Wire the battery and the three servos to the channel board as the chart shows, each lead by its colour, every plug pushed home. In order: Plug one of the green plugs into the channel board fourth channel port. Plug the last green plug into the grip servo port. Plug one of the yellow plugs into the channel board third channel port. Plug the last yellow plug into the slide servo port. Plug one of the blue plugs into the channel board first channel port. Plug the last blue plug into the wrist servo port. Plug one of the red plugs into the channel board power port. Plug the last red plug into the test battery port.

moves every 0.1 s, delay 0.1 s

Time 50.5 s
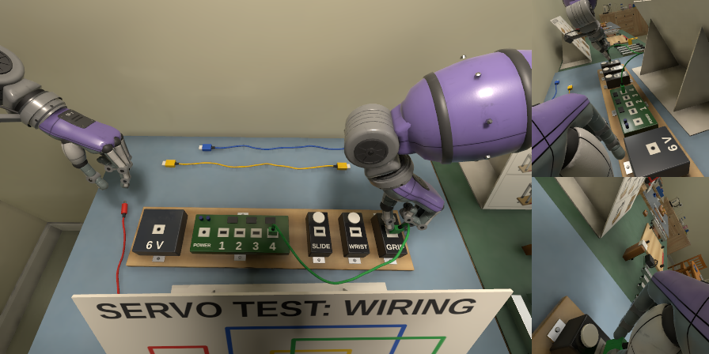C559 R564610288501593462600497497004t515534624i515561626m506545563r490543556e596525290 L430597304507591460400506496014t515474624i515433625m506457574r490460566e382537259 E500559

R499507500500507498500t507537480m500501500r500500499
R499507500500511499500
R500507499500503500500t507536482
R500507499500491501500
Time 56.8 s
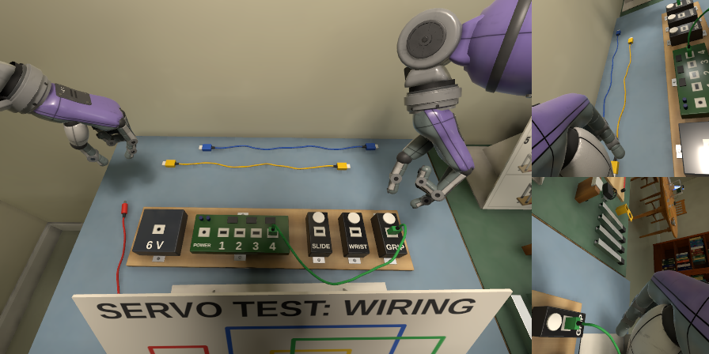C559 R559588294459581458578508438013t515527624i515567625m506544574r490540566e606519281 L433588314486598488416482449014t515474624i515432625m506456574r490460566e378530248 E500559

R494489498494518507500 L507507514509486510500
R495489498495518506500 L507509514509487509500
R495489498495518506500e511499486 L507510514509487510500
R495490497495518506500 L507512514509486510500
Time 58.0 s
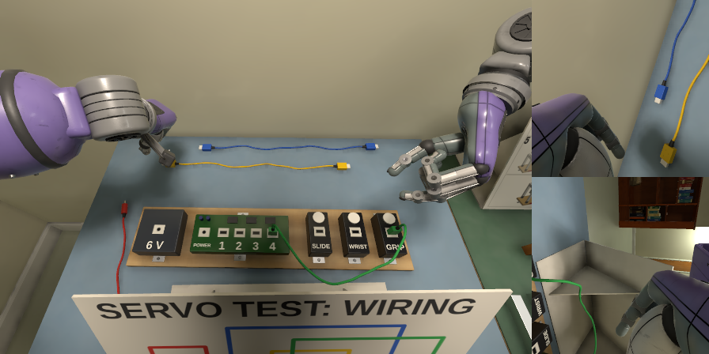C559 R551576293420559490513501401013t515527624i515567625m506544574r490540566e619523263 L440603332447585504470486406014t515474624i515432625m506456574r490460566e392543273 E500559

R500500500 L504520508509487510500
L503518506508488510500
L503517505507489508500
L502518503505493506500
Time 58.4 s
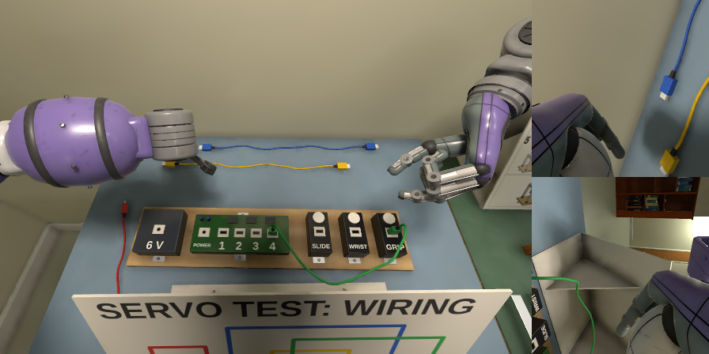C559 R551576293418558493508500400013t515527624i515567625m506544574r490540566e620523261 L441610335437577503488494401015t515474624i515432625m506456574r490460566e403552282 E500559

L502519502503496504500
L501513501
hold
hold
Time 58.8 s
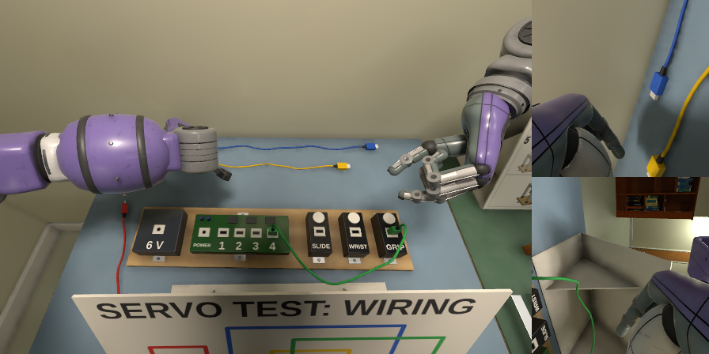C559 R551576293418558493509500400013t515527624i515567625m506544574r490540566e620523261 L442617336430572501499500400015t515474624i515432625m506456574r490460566e409557284 E500559

hold
L499507500e501499501
L499514499
L500516499
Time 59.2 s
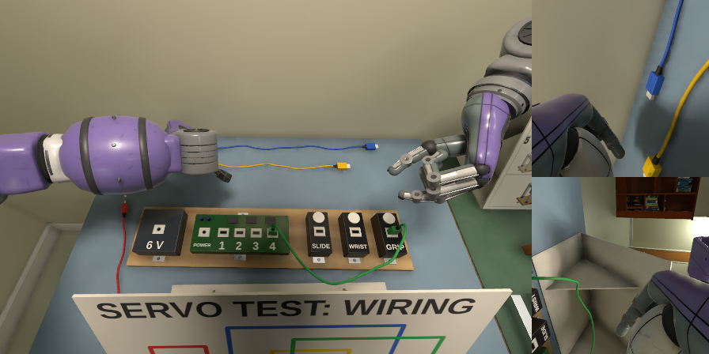C559 R551576293418557493509500400013t515527624i515567625m506544574r490540566e620523261 L442619336431572501498500400015t515474624i515432625m506456574r490460566e409557284 E500559

L501516499
L500512500500500499500
L500510500
L500508500
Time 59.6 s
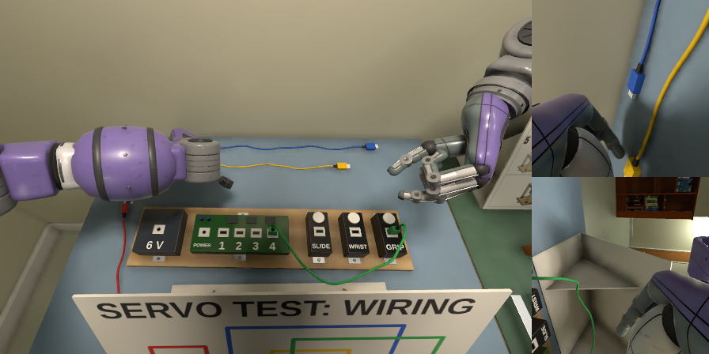C559 R551576293418557493509500400013t515527624i515567625m506544574r490540566e620523261 L442625336431572501498500400015t515474624i515432625m506456574r490460566e410560284 E500559

L500506500
hold
Lt501497500i500502500
Lt502492499i501506499m500500498r500500498
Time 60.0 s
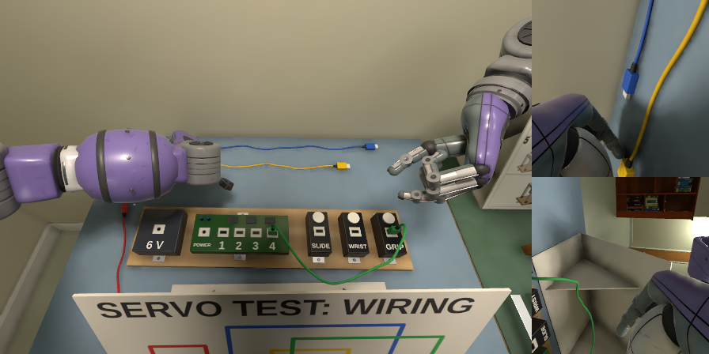C559 R551576293418557493509500400013t515527624i515567625m506544574r490540566e620523261 L442626336431572501498500400014t514474624i515432625m506456574r490460566e411561283 E500559

Lt502490498i502509498m500500497r500500497
Lt502491498i502509498m500500497r500500497
Lt502490497i502511497m500500497r500500497
L500502499i502511497m500500497r500500497
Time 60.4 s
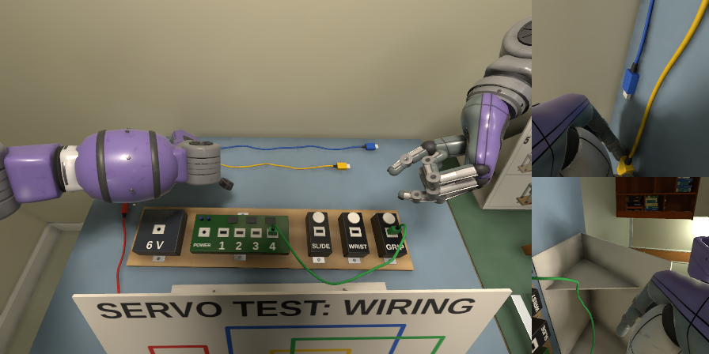C559 R551576293418557493509500400013t515527624i515567625m506544574r490540566e620523261 L442626337431572502498501400005t515466623i515436624m506456571r490460563e411561283 E500559

L500499499m500500497r500500497
L500496499t501492498i502511497m500500497r500500497
L499492500m500500497r500499497
L500488500t500495499i500506499m500500497r500499497
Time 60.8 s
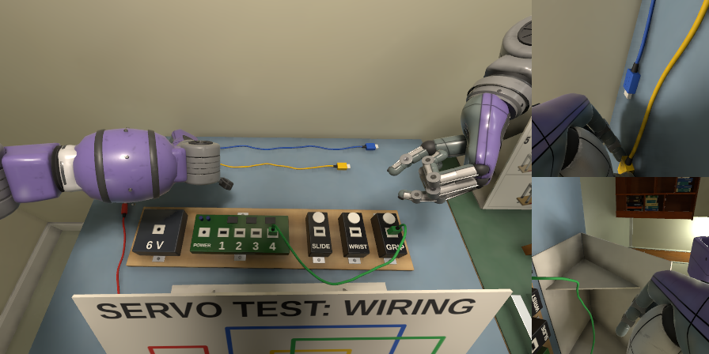C559 R551576293418557493509500400013t515527624i515567625m506544574r490540566e620523261 L442625336431572501498500400004t515466623i516438624m507456567r490459559e411561283 E500559

L500487500t501498500i500502500m500500497
L500487500m500499499r500499499
L500488500t500496499i500504499r500499500
L500489500r500499501
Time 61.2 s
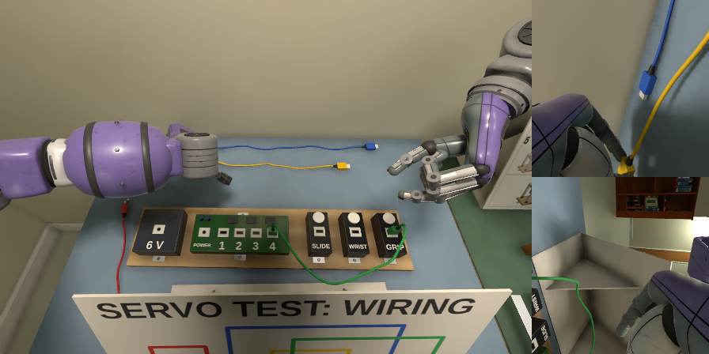C559 R551576293418557493509500400013t515527624i515567625m506544574r490540566e620523261 L442620336431573501498500400006t515467624i516437625m507456564r490458557e409559283 E500559

L500493500m500500501
hold
hold
L501495499497503498500e495492501
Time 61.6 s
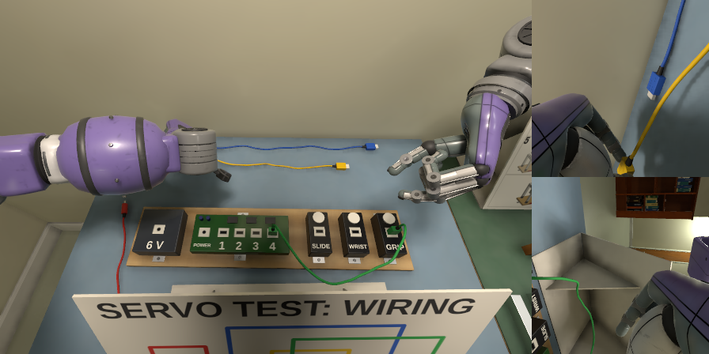C559 R551576293418557493509500400013t515527624i515567625m506544574r490540566e620523261 L442618336431573501498500400006t515467624i515437625m507456565r490457558e408558283 E500559

L503491497494506495500
L505489495491508492500t501495499i501505499
L507490493490509490500t501496499i501504499
L509490492489510489500t501495499i501505499
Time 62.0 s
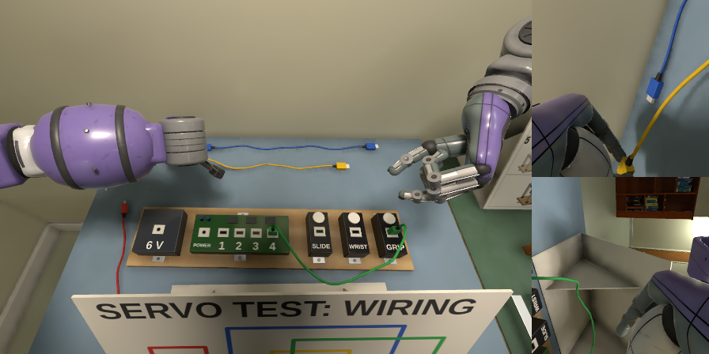C559 R551576293418557493509500400013t515527624i515567625m506544574r490540566e620523261 L444614335437578500489491401005t515467624i515437625m507456565r490457558e405553283 E500559

L511490490489511489500t500496499
L512491489489511489500t500495499i500506499
L514491487488511489500t500496499i500504499m500500499r500500499
L517491486488511488500t501494498i501506498
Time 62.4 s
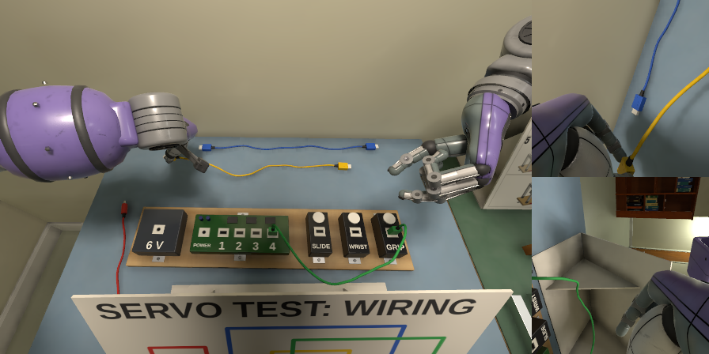C559 R551576293418557493509500400013t515527624i515567625m506544574r490540566e620523261 L448611331448585497473480406005t515467624i516437625m507456565r490457558e399549279 E500559

L517492485488511488500t501493498i501507498
L519492484488511488500t501491498i501508498m500499499
L519492483489511489500t501490497i501510497
L521493482489511489500t501492498i501508498r500499499e497493499
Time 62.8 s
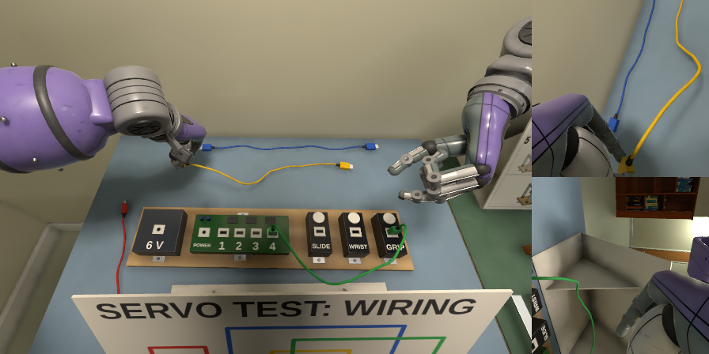C559 R551576293418557493509500400013t515527624i515567625m506544574r490540566e620523261 L457607323464592488452470418005t515466624i515438625m507455564r490457557e396546277 E500559

L521494482488511489500t501491497i502510497
L522495482488511489500t501490497i502511497
L522496482488511489500t501489496i502512496
L523496481488511488500t501491497i501510497m500500499
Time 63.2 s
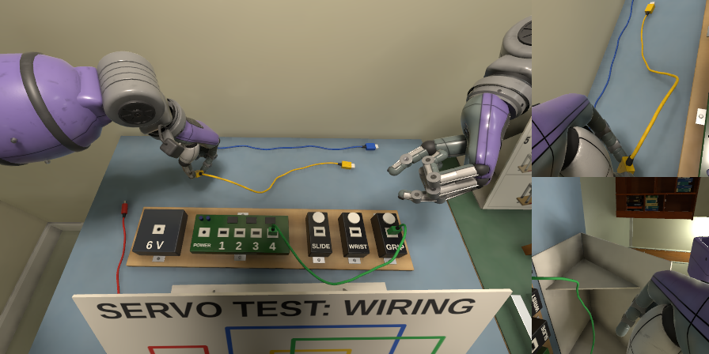C559 R551576293418557493509500400013t515527624i515567625m506544574r490540566e620523261 L467605315476594477434467432005t515466624i516438625m507455563r490456556e395544277 E500559

L523497481488511488500t501490497i501511496
L522498482488511489500t501491497i501510497
L521498482489511489500t501492498i502508498
L521499483489511489500t500497499i500504499
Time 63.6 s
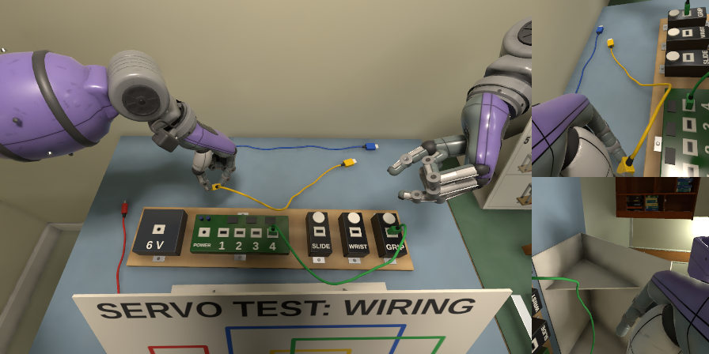C559 R551576293418558493509500400013t515527624i515567625m506544574r490540566e620523261 L477604307486592464419469450005t515466623i515438625m507455562r490456556e397546278 E500559

L521500483488511489500m500501501r500501501
L520502485488511489500i500504499m500501502
L518503485488511489500t501495499i501505499
L517504486489511489500
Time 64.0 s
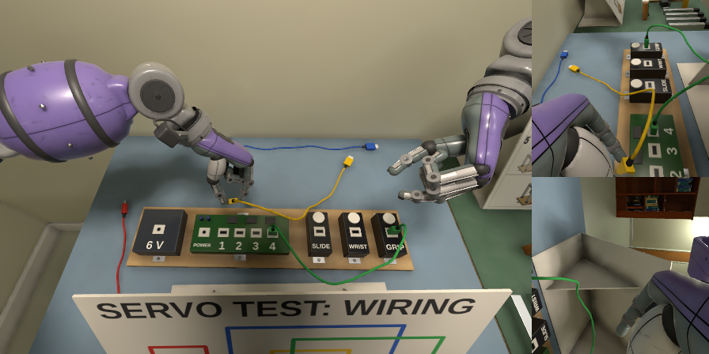C559 R551576293418558493509500400013t515527624i515567625m506544574r490540566e620523261 L486604299494587451408476469006t515467624i515438625m507456564r490457557e401550280 E500559

L516505487489511488500
L514506489488511489500
L512507491488511489500
L511508493489510490500t500495499m500500501r500500501
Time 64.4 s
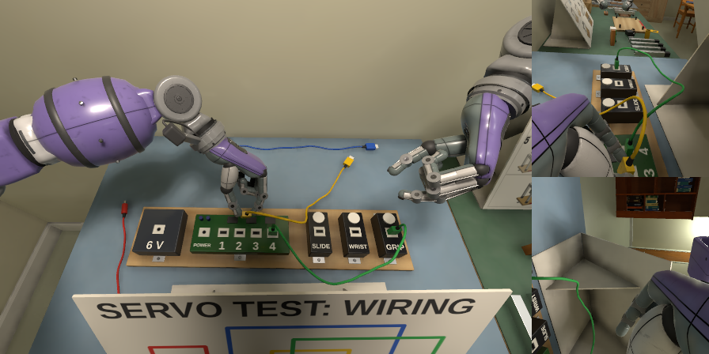C559 R551576293419558493509500400013t515527624i515567625m506544574r490540566e620523261 L492605293498578437401488488005t515467624i516438625m507456564r490457557e407557282 E500559

L508508494491509491500t500493498i501507498
L506511495494506494500t500492498i501509498m500499500r499500500e513510503
L505513496496504496500t501494498i501507498m500499499e510508502
L502509498498502498500t501492498i501508497r500500499
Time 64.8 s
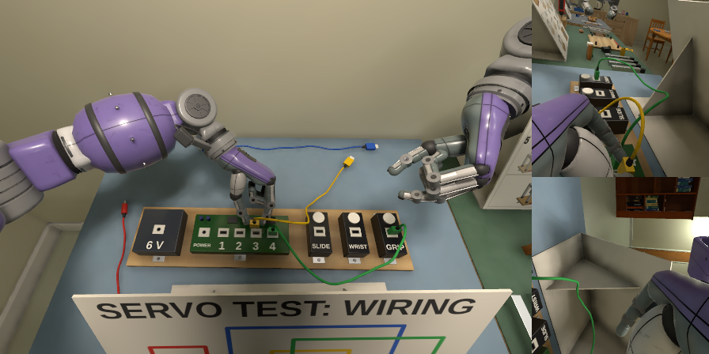C559 R551576293418558493509500400013t515527624i515567625m506544574r490540566e620523261 L496609291499570429400499500005t514467624i516438625m507455564r490457557e414564284 E500559

Lt501495499i501505498
L500500500
Lm500501501r500500501
hold
L500502500498499501500
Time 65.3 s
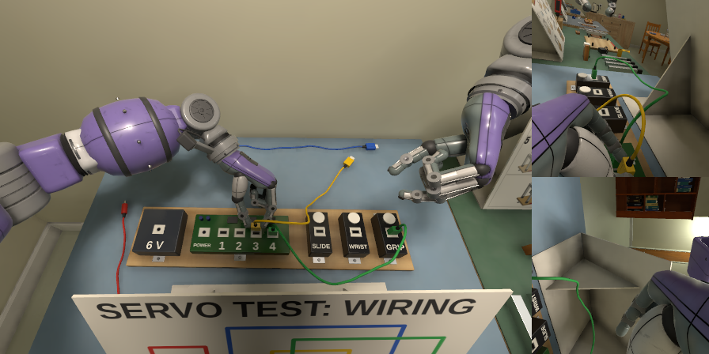C559 R551576293418557493509500400013t515527624i515567625m506544574r490540566e620523261 L496610290499569428400500501006t515467624i516438625m507455564r490457557e415565284 E500559

L500504500496499501500
L500506500495498501500
L499505500495498501500
L499504500
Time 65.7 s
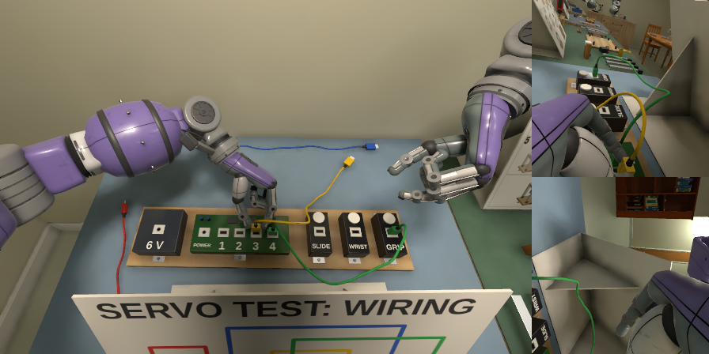C559 R551576293418557493509500400013t515527624i515567625m506544574r490540566e620523261 L496612290500566425400499500005t515467624i516438625m507456565r490457558e416566284 E500559

L500504500
L500504500
L500504499
L500504500
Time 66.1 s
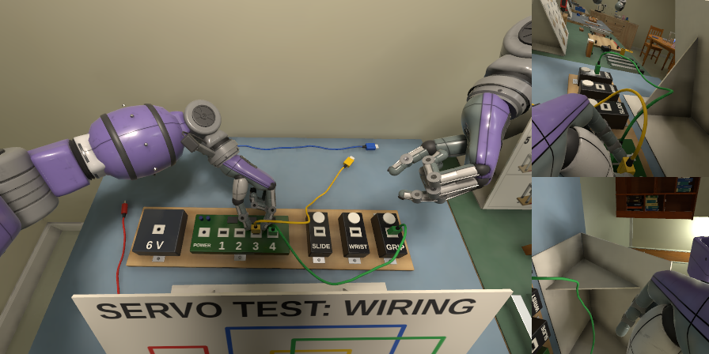C559 R551576293418557493509500400013t515527624i515567625m506544574r490540566e620523261 L496613290500564423400498499005t515467624i516438625m507456565r490457558e417567283 E500559

L500504500
L500502499506500500500
L500500498512500500500t500493498i500506499
L500499498516500500500t499494498i500505499
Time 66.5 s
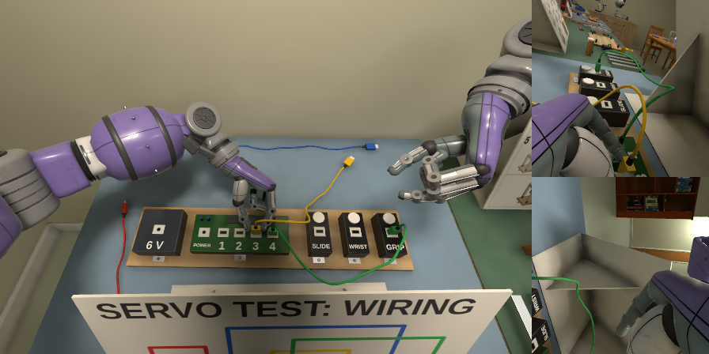C559 R551576293418557493509500400013t515527624i515567625m506544574r490540566e620523261 L496615290500566425400498499005t516467624i516438625m507456565r490457558e416567283 E500559

L500499498516500500500t499493498i500506499
L500499497516500500500t499492498i501508498m500499499r500500499
R500500500 L500499497516500500500t500491497i502510497e486490496
L499499498516500501500t500490497i502511496m500499499
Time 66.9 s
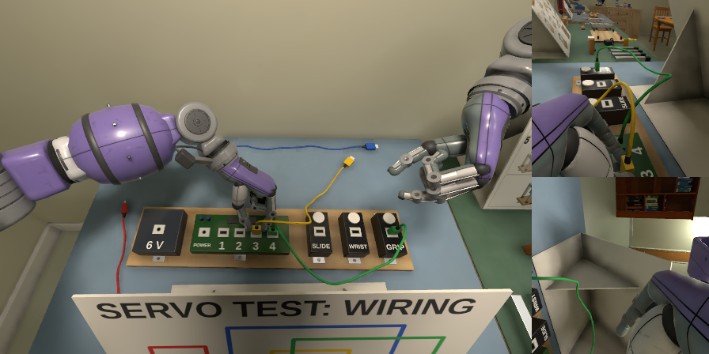C559 R551576293418557493509500400013t515527624i515567625m506544574r490540566e620523261 L496614290500581442400499499005t515466624i515438625m507456564r490457557e411564281 E500559

L499499498515500501500t501488496i502513496m500500499r500500499
L500499498510500500500t500492498i501508498
Lt499495499i500505499
Lt500495499m500500501r500500501
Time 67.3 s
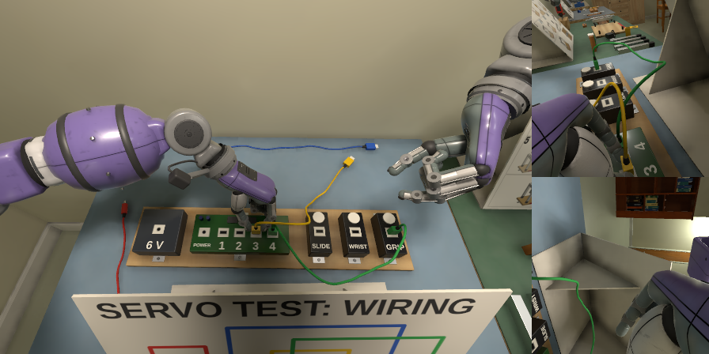C559 R551576293418557493509500400013t515527624i515567625m506544574r490540566e620523261 L496614290499591459400498498005t515466624i516438625m507455563r490457556e406561280 E500559

Lt500495499
hold
L500501500t500493498i501507498m500500502r500500501
Lt501487496i502513496
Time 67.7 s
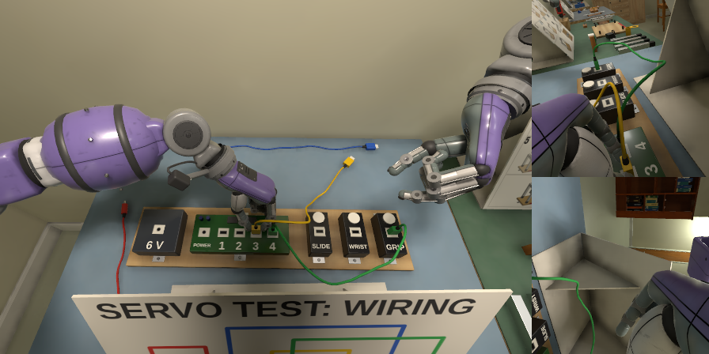C559 R551576293418557493509500400013t515527624i515567625m506544574r490540566e620523261 L496614290499591460400498498005t515467624i515438625m507455564r490457557e406561280 E500559

Lt502481493i504519493m499500500
L499503500500500499500t502477491i504523491r500500499
L499505499500502498500t502479492i503521492m500500498
L499506499500507498500t501482494i502519493r500499498
L499506498500511499500t502478492i504522491
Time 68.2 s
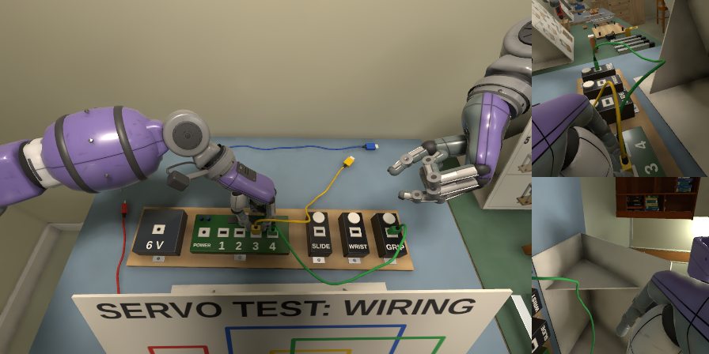C559 R551576293418557493509500400013t515527624i515567625m506544574r490540566e620523261 L496615290500592460400500499004t515465624i515439625m506455564r490457557e406561279 E500559

L499506499500503500500t503474489i505526488
L499506499499491500500t503471487i506529486
L499506498499485500500t503467484i507532484
L500506498500485500500t503464481i507535481
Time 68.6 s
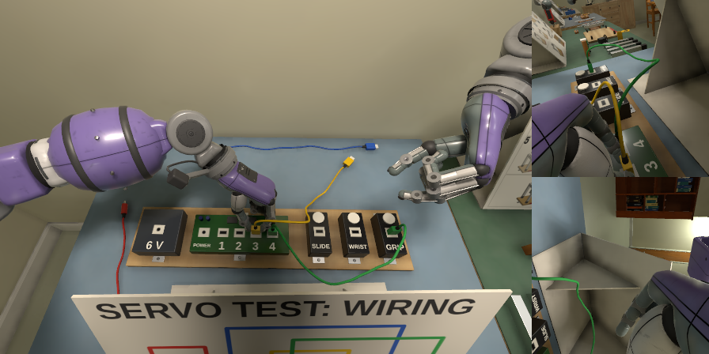C559 R551576293418557493509500400013t515527624i515567625m506544574r490540566e620523261 L496616290500591459400501502003t516465624i516439625m507455563r490456556e407562279 E500559

L500506499500496501500
L500506499500508501500
L500507499500515500500
L499507498500515500500
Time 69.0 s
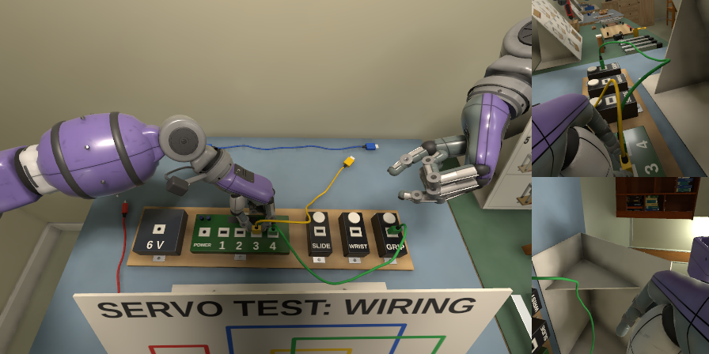C559 R551576293418558493509500400013t515527624i515567625m506544574r490540566e620523261 L496616290503591459400501496003t515465623i516439625m507455563r490456556e405562278 E500559

L499507497500504500500e503500503
L499508497500493501500
L499508497500492501500t504465481
hold
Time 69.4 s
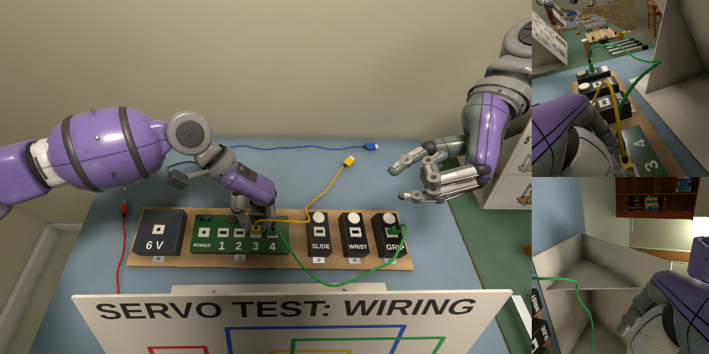C559 R551576293418558493509500400013t515527624i515567625m506544574r490540566e620523261 L496616290501591460400502502003t516465623i516439625m507455563r490456556e407562279 E500559

L500504498
L500501498500500502500
hold
hold
